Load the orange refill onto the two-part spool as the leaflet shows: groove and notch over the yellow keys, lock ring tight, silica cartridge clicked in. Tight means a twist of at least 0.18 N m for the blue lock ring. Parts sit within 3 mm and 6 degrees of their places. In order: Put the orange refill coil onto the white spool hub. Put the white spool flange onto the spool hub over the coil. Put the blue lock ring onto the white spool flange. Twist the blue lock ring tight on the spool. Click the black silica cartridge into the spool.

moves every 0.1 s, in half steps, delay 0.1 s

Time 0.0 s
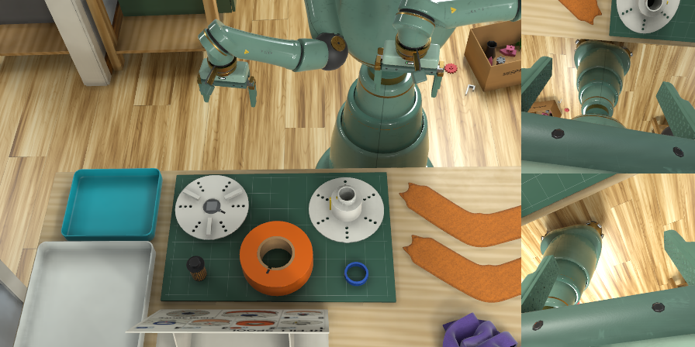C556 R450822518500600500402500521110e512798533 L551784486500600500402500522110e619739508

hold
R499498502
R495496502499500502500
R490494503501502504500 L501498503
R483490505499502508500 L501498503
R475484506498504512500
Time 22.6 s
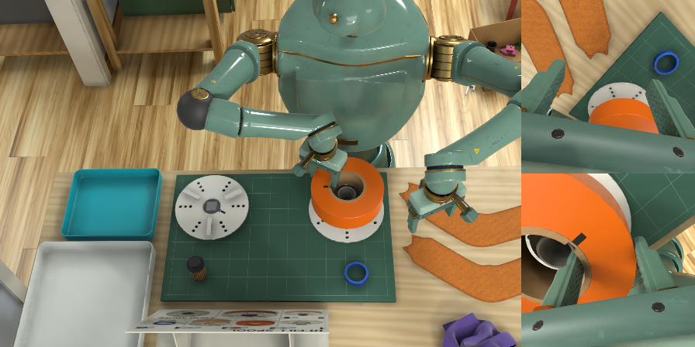C556 R506862481502600502416501554052e435787486 L561832430500600500407500462085e619776474

hold
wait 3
R502494501
R501496503
R501498503
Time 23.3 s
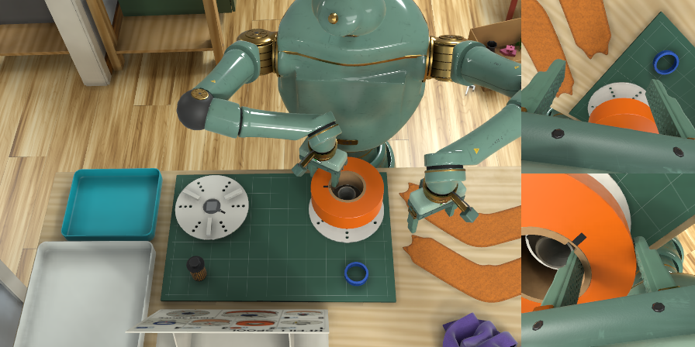C556 R506862481502600502416501554052e435787486 L561832430500600500407500462085e619776474

R501498503
R502500501
R500502500
R500502500
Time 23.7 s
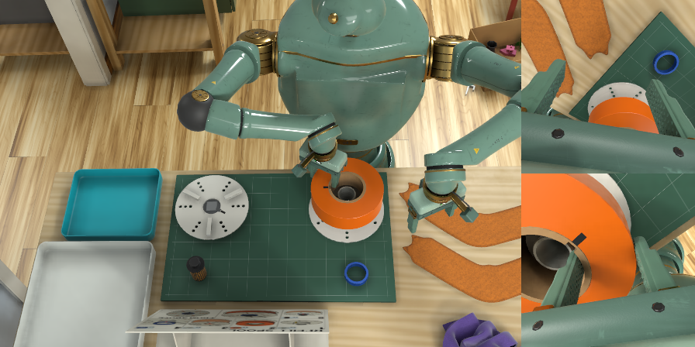C556 R506863481502600502416501554052e435788485 L561832430500600500407500462085e619776474

R502500501
hold
R501494503
hold
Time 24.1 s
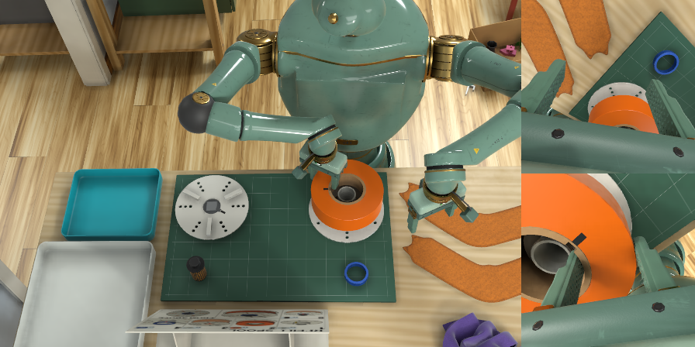C556 R506865481502600502416501554052e435789485 L561832430500600500407500462085e619776474

hold
R502494501
R502496501
R502502501
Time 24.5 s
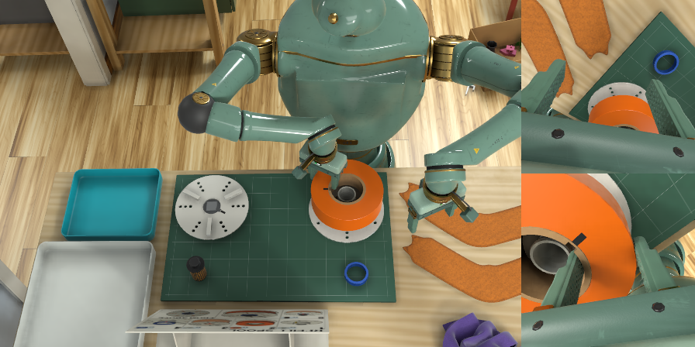C556 R506865481502600502416501554052e435789485 L561832430500600500407500462085e619776474

R502506501
R502510501
R502510501
R503510503
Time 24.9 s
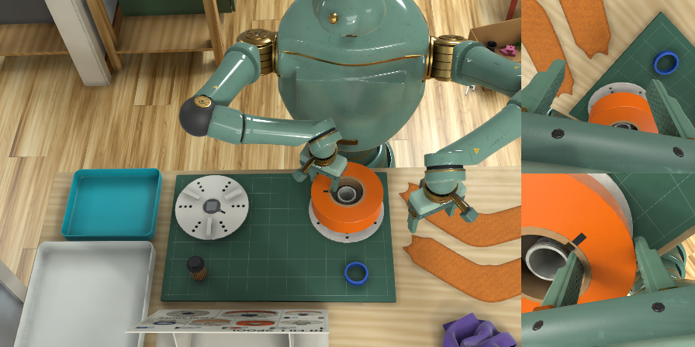C556 R506869481502600502416501554052e435791484 L561832430500600500407500462085e619776474

R503510503
R501508503
R499504502
R500500500
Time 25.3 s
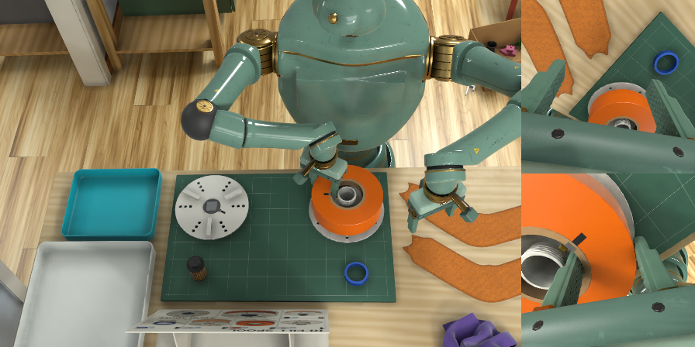C556 R506872481502600502416501554052e436793483 L561832430500600500407500462085e619776474

R500498500
hold
hold
R500498500499500497509
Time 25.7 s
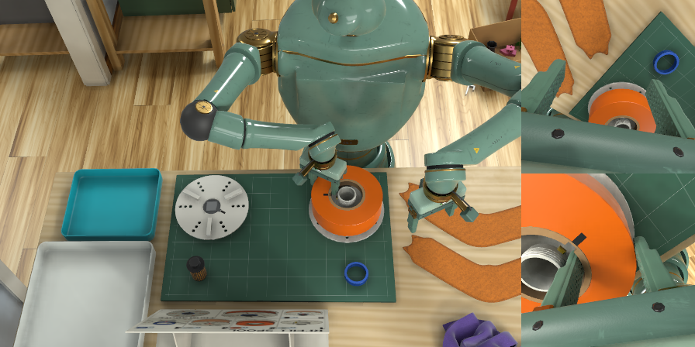C556 R506872481503600501416501554052e435794483 L561832430500600500407500462085e619776474

hold
R500500500
R501506503501500503509 L499498502
R501498503
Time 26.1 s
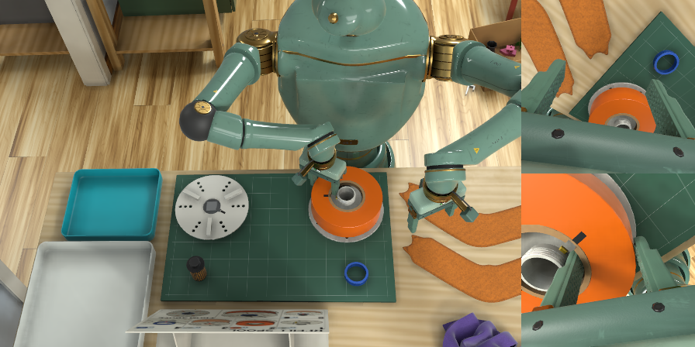C556 R506872481503600501416503554053e435794483 L561832430500600500407500462085e619776474

R501504503
R500506500502500501497
hold
hold
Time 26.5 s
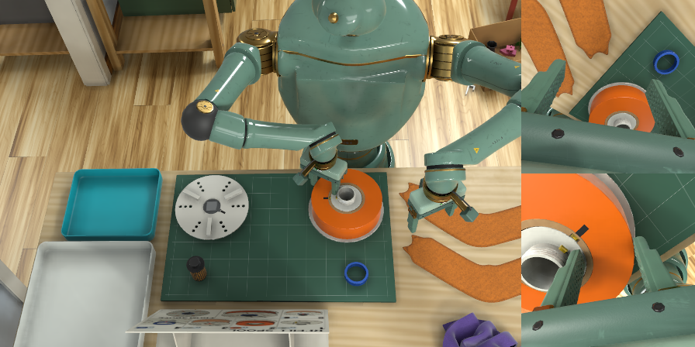C556 R506872481502600502416501554049e436793483 L561832431500600500407500462085e619776474

R502506501500500500497
hold
hold
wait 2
R497490501498494499500
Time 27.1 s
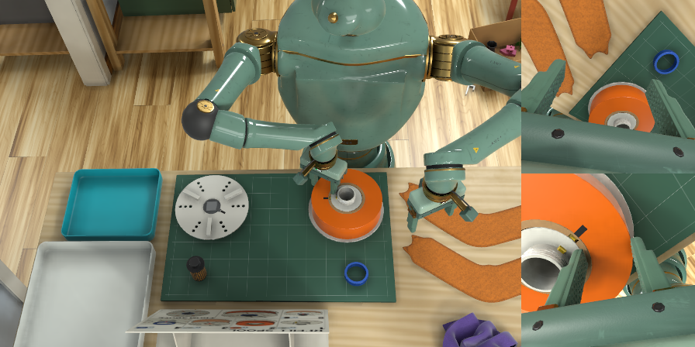C556 R506872481501600502416500554047e436793483 L561832431500600500407500462085e619776474

R491474501498490499489
R483462500497482501500
R477464500497474503500
R472478501499468502500e471500515
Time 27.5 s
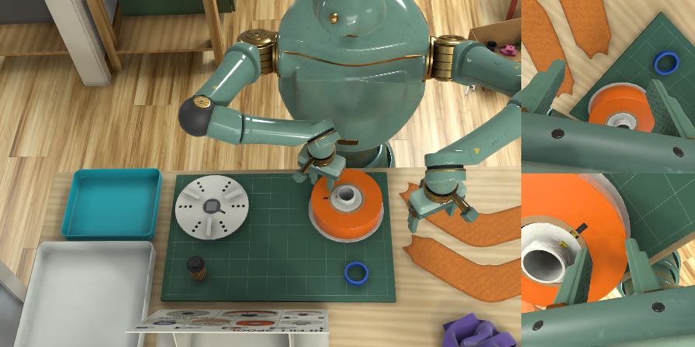C556 R503867481500600500411500545036e433789486 L561832430500600500407500462085e619776474

R470490502499464502500
R466496501499462502500
R466496499500462500500
R464496500502462501500
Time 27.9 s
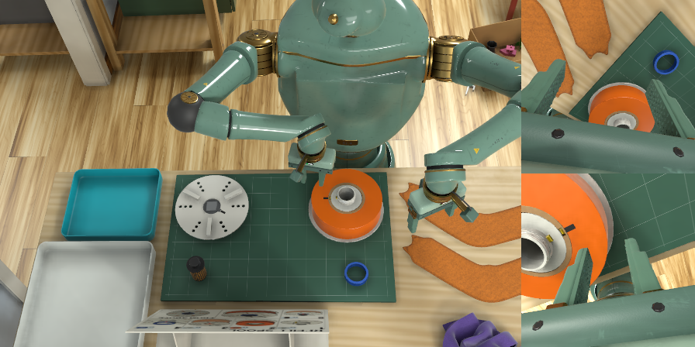C556 R497864481499600499403500523036e427791488 L561832430500600500407500462085e619777474

R462498499502460501500e461526520
R462498499500460500500
R462498499499462502500
R462496499499462502500
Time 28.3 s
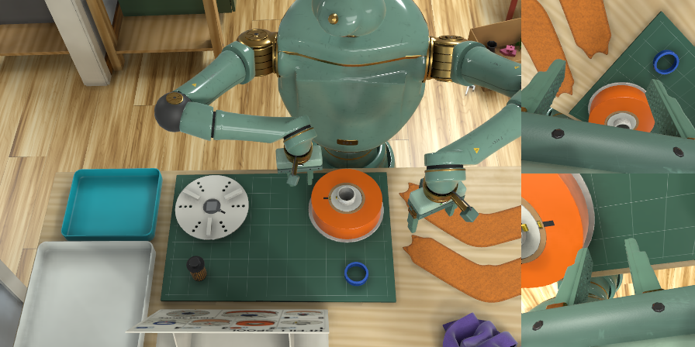C556 R490864481500600500400500494036e418796493 L561832430500600500407500462085e619777474

R462496499500462500500
R464498500500462500500
R466498501499462502500
R463498502499462502500
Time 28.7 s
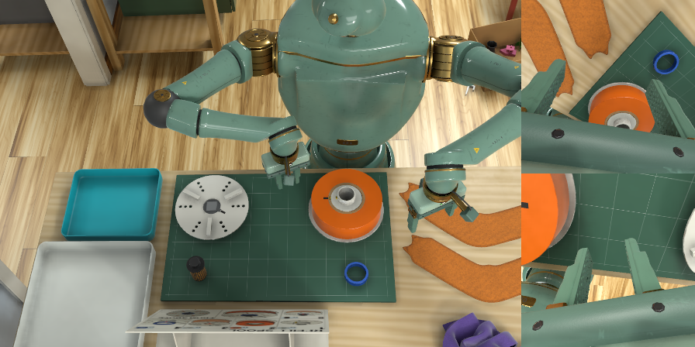C556 R481863481500600500406500466036e411800499 L561832430500600500407500462085e619777474

R463498504502462501500
R463498504502462501500
R463498502499462502500
R464500500499462502500
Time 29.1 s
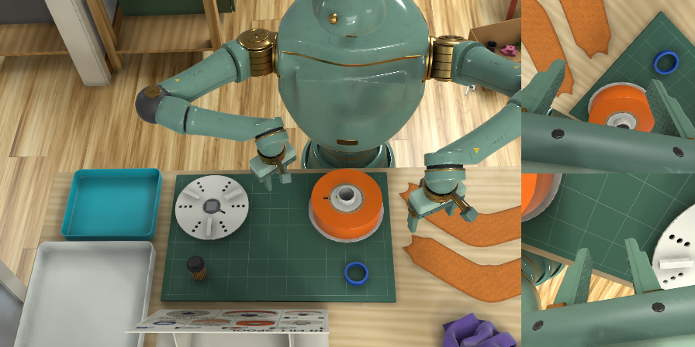C556 R473863482500600500420500440036e405803506 L561832430500600500407500462085e619777474

R466500501500462500500
R468498501500460500500
R470500502499460502500
R471502503499462502500
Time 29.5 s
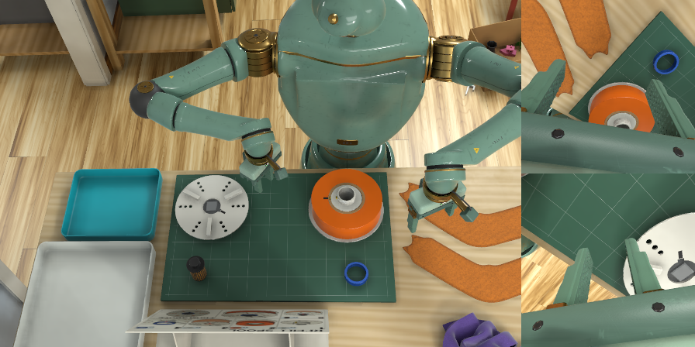C556 R465863482500600500444500417036e399807514 L561832430500600500407500462085e619777474

R471504503500462500500
R469508504500462500500
R467510503500462500500
R469510504499462502500
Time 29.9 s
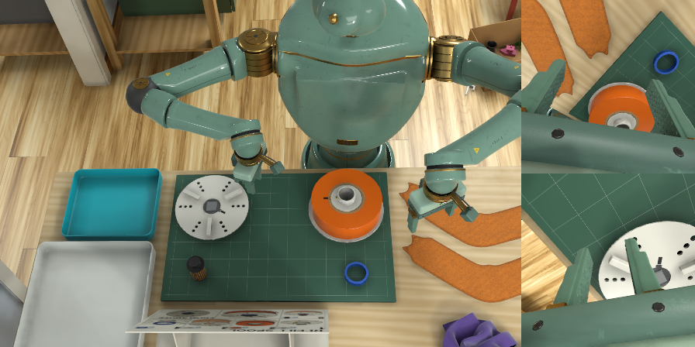C556 R458865483500600499470499405036e396811521 L561832430500600500407500462085e619777474

R471510503499462502500
R471510503500462500500
R471510505500462500500
R471510503500460500500
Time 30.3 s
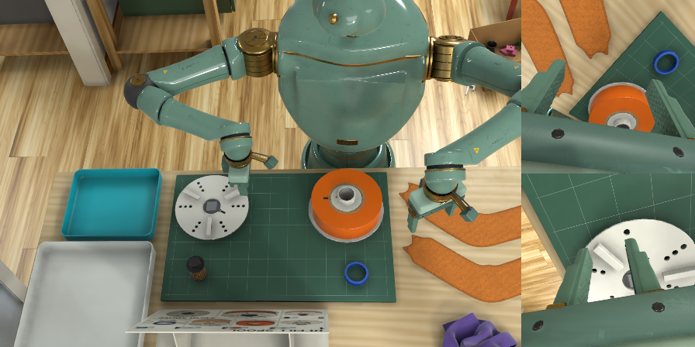C556 R452867483500600499498499400036e393813527 L561832430500600500407500462085e619777474

R472512501499460502500
R470514500499462502500
R471512503500464500500
R476510502500468500500
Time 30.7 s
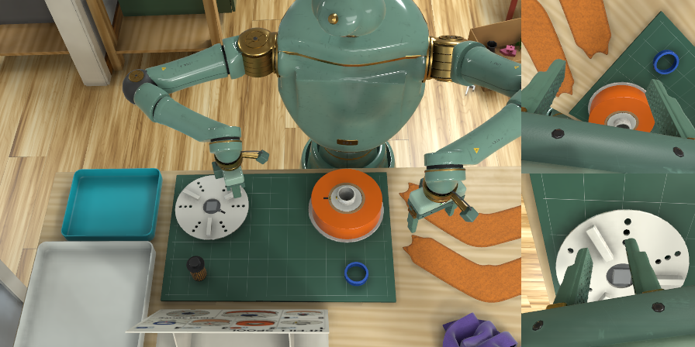C556 R445870483500600499527499404036e391816532 L561832430500600500407500462085e619777474

R482508502500474500500
R489504502500482500500
R491502501499488502500
R496502501499494502500
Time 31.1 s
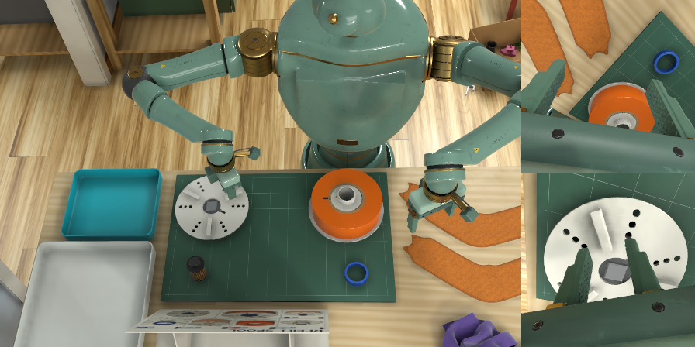C556 R442871484500600499544499410036e391816535 L561832430500600500407500462085e619777474

R500500500500498500500
hold
hold
R499506502500500500490
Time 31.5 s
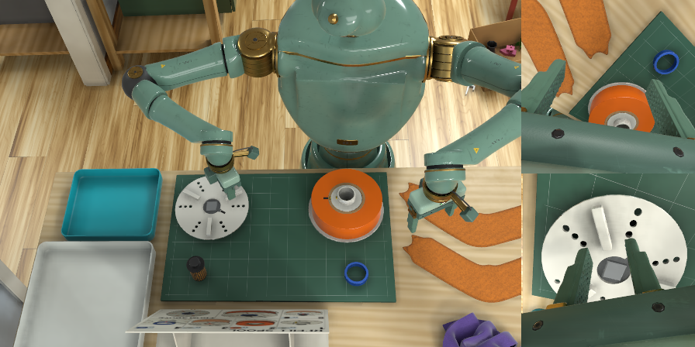C556 R441871483500600499545500411036e391816535 L561832430500600500407500462085e619777474

R499514504
R500524506
R500530506500502500496
R501530504
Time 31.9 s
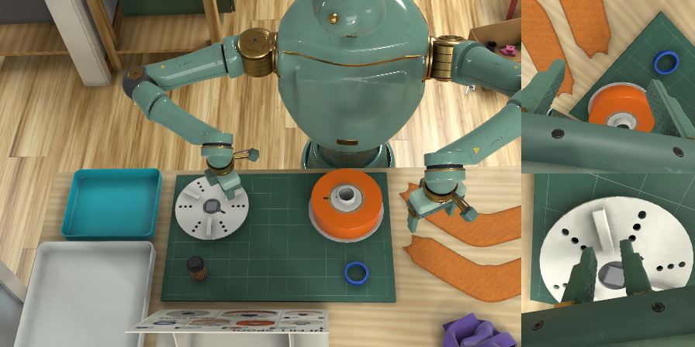C556 R441876484500600500545500411022e391818535 L561832430500600500407500462085e619777474

R501524503
R501518503
R499512502
R499506502
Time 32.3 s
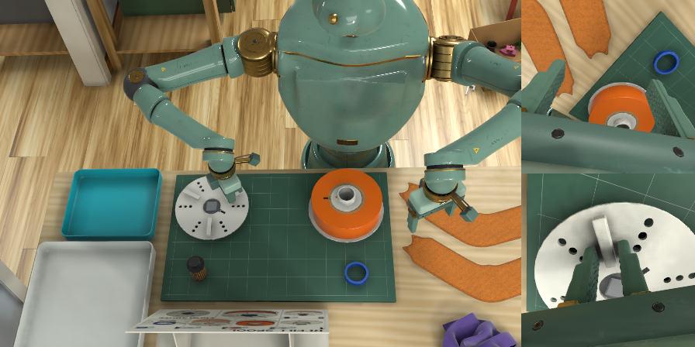C556 R441881485500600500545500411022e391819536 L561832430500600500407500462085e619777474

hold
hold
R500502500500500500492
R501504498500500500478
hold
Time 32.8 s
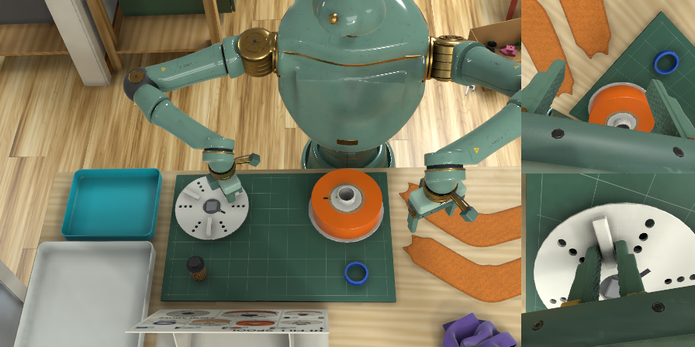C556 R441881485500600500545500410014e391819536 L561832430500600500407500462085e619777474

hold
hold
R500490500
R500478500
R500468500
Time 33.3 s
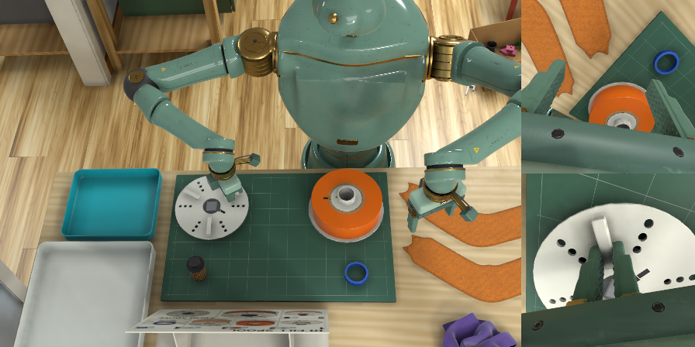C556 R441880484500600500545500411011e391819535 L561832430500600500407500462085e619777474

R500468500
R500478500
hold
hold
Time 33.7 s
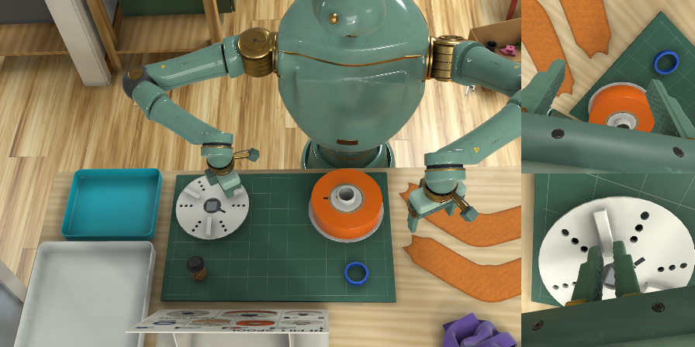C556 R441874484500600500545500411012e391817536 L561832430500600500407500462085e619777474

hold
R500500500500500500526
hold
hold
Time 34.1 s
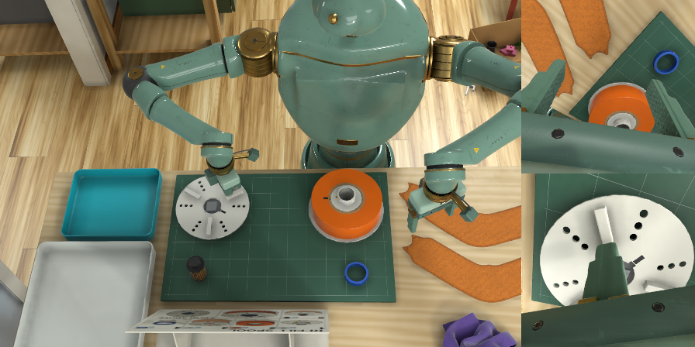C556 R441874484500600500545500411003e391817535 L561832430500600500407500462085e619777474

hold
hold
R502502501
R502506501
hold
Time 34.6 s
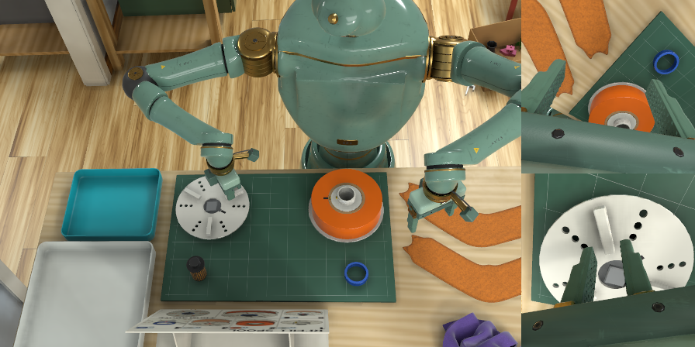C556 R441875484500600500545500411026e391818535 L561832430500600500407500462085e619777474

hold
hold
R499502502
R502508501
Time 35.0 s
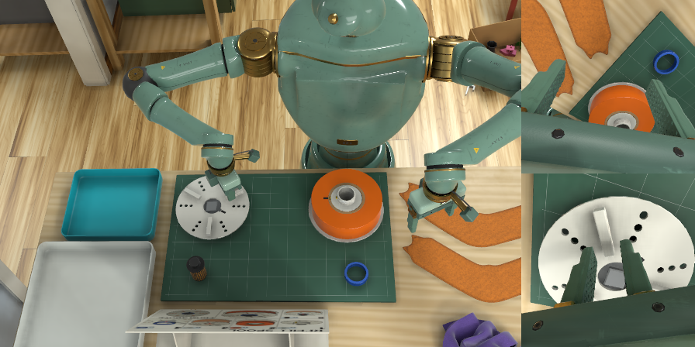C556 R441876484500600500545500410026e391818535 L561832430500600500407500462085e619777474

R504514501500502500500
R503518503
R502520501
R502518501500502500500
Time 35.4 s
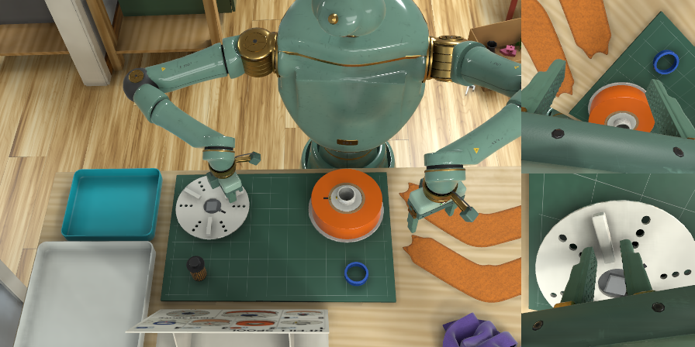C556 R442879484500600500544500410026e391819535 L561832430500600500407500462085e619777474

R502512501
R502506501
hold
hold
R501504503500500500474
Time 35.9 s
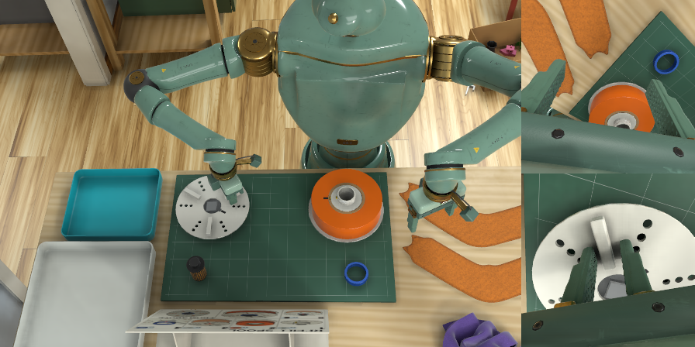C556 R442881484500600500543500410026e391820535 L561832430500600500407500462085e619777474

hold
hold
hold
hold
hold
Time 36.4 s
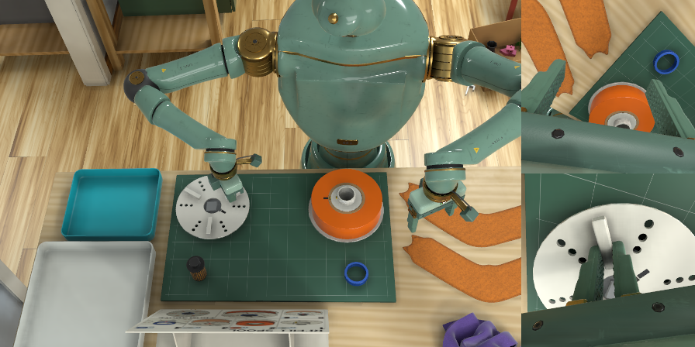C556 R442881484499600499543500410011e391820535 L561832431500600500407500462085e619777474

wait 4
R500500500
R499498502
R499494502
R499490502
R502490501
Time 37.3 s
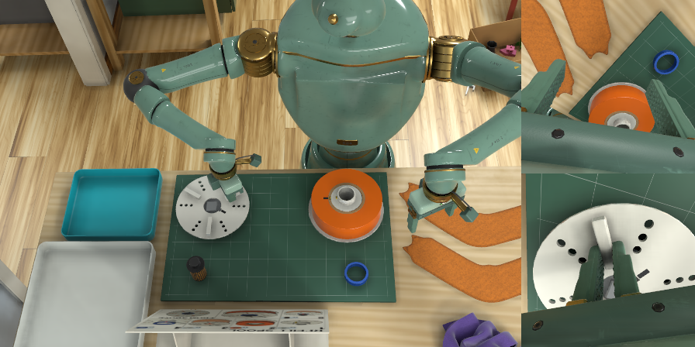C556 R442880485500600500543500410011e391819535 L561832430500600500407500462085e619777474

R502494501
hold
R499496502
hold
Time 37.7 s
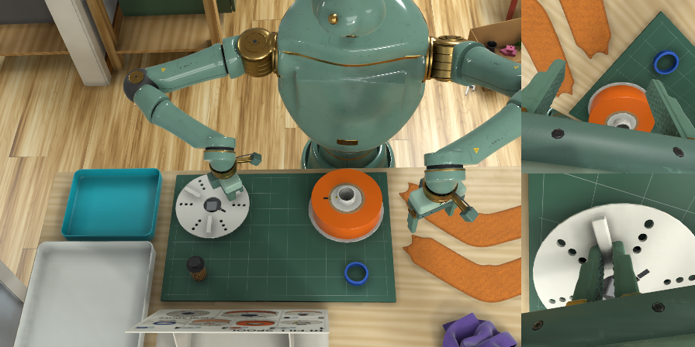C556 R442879485500600500543500410011e391819535 L561832430500600500407500462085e619777474

hold
R500496500
R500492500
R500488500
R499484502
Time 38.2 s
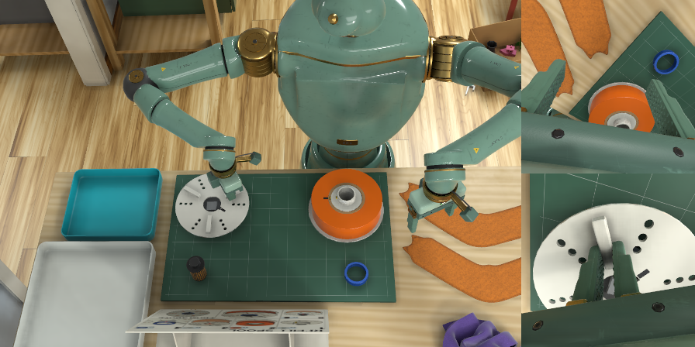C556 R442878485500600500543500410011e391819535 L561832430500600500407500462085e619777474

R500482500
R501482498
R500484500
R500484500
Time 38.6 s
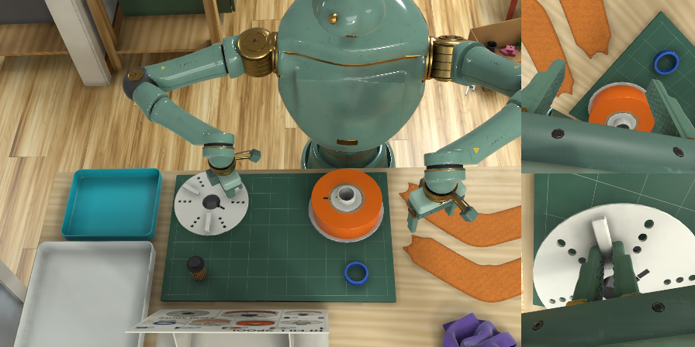C556 R442875484500600500543500410011e391818535 L561832430500600500407500462085e619777474

R501484503
R501484503
hold
hold
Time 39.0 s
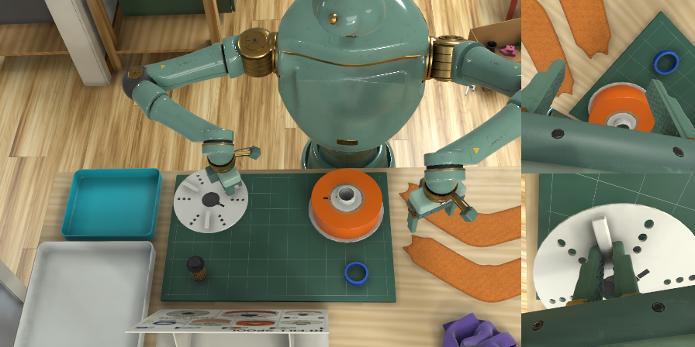C556 R442872485500600500543500410011e391817535 L561832430500600500407500462085e619777474

hold
R505496498500504500500
R514492496500510500500
R526490492499520502500
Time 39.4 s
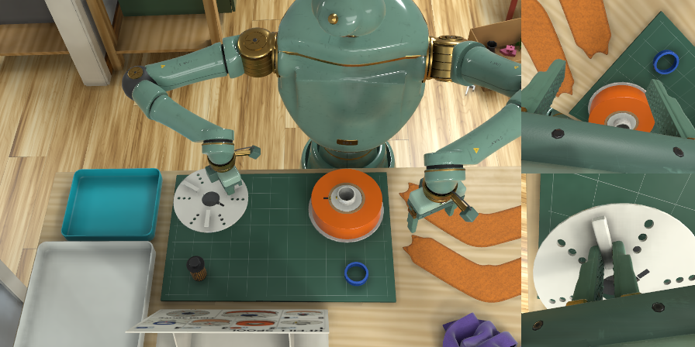C556 R443871484500600500541500409011e391817534 L561832430500600500407500462085e619777474

R536486489497526501500
R542484483498530499500
R547482480501534498500
R549482481500536500500
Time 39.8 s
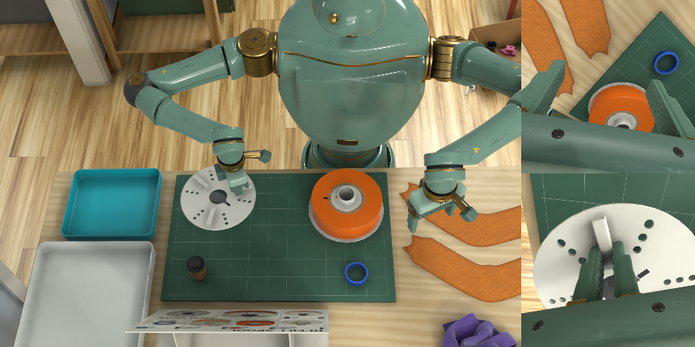C556 R451869481500600499522499402011e394815524 L561832430500600500407500462085e619777474

R546484482498536499500
R545486482498536499500
R545486482500536500500
R545488480500534500500
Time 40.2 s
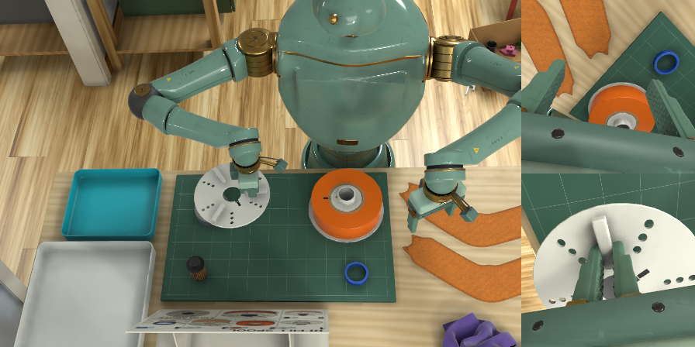C556 R461865477500600499494499400011e400812512 L561832430500600500407500462085e619777474

R543490481500536500500
R538490482498536499500
R536488483498536499500
R535488485500536500500
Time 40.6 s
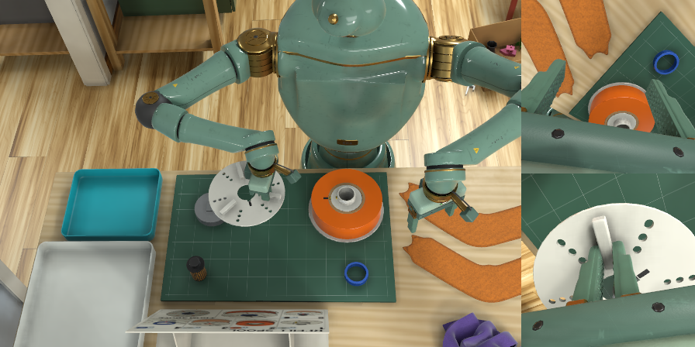C556 R470864473499600499468499405011e406808504 L561832430500600500407500462085e619777474

R536490483500536500500
R536494483500534500500
R534496482498536499500
R531496483498536499500
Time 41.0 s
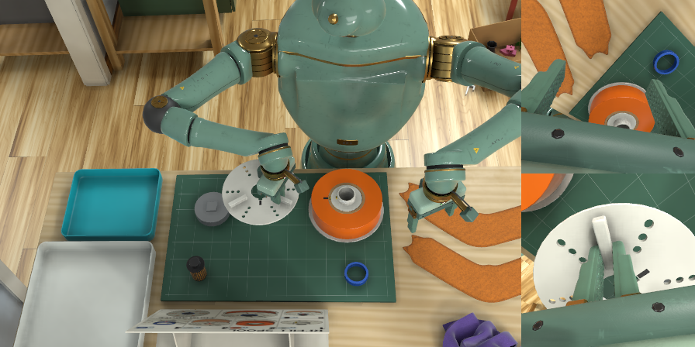C556 R478862469499600499443499418011e412804497 L561832430500600500407500462085e619777474

R531494483500536500500
R531496483500534500500
R531500485500534500500
R530498487498536499500
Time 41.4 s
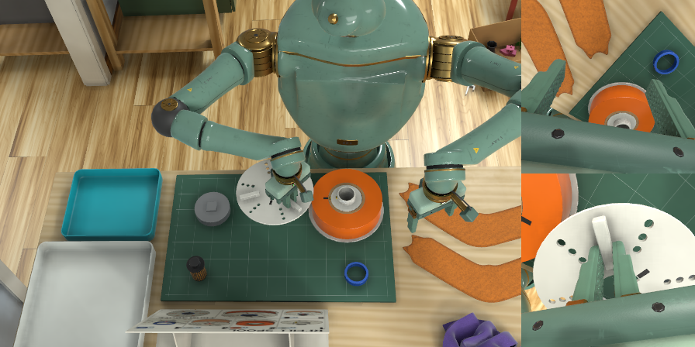C556 R485862464499600499423499436011e419801492 L561832430500600500407500462085e619777474

R531496490498536499500
R534496493500536500500
R538496494501536498500
R541496493500536500500
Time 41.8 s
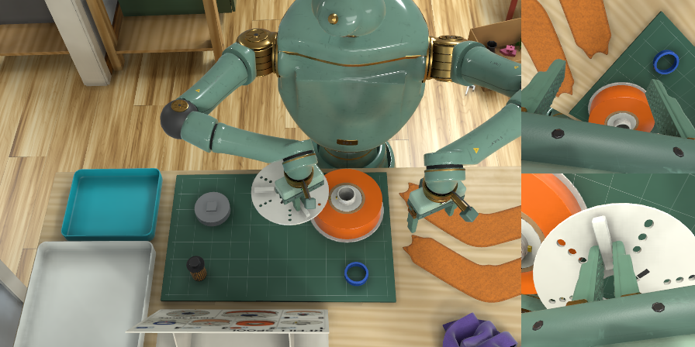C556 R492861462499600499409499459011e425797488 L561832430500600500407500462085e619777474

R543498492500536500500
R543500492500534500500
R543500492498534499500
R537500496498536499500
